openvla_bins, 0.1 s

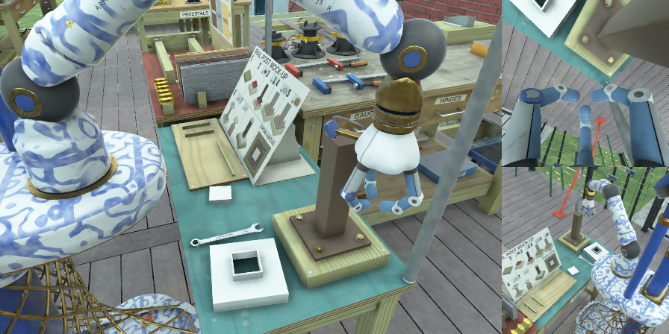R 201 63 561, 1 82 57, 92 -24 32, 20, tips 0 -18 132, 16 9 132, -15 9 133. Base. Camera 1349, -2 -82 -57

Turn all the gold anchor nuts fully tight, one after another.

121 142 137 128 103 110 36 128 128 128 128 128 128 128 128 128 128 128 128
